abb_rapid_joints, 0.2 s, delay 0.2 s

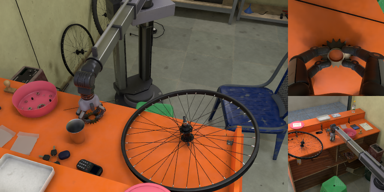R joints 43 229 264 0 -90 -134, 755 -670 1, 0 0 -100, -1 100 0, 25, tips 19 -20 130, 18 20 131, -18 21 130, -18 -19 131. Torso joints 795. Camera 1584 -861 957, -62 36 -70, 49 87 1
MoveAbsJ [43.5,229.0,264.1,-0.3,-90.1,-133.9], vmax, fine, tool0;
g_MoveTo 24.6;
Set_thumb [18.6,-20.5,130.4];
Set_index [18.4,20.2,130.7];
Set_middle [-18.4,20.8,130.0];
Set_ring [-18.4,-19.5,130.7];
Set_torso [795.5];

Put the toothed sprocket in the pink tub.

g_MoveTo 9.6;
Set_thumb [18.6,-16.1,128.0];
Set_index [18.4,9.5,125.9];
Set_middle [-18.4,10.8,126.3];
Set_ring [-18.4,-9.7,125.7];
Set_torso [798.8];
